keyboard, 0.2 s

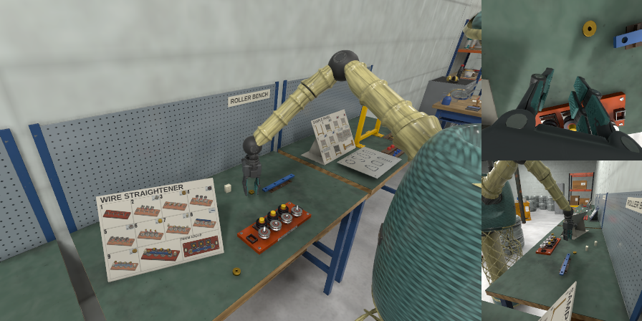R 62 702 1041, 1 100 0, 98 -1 18, 40. Base. Camera 808, 1 46 89, 100 -2 0

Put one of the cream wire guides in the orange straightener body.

> a38 f3 w19 e8
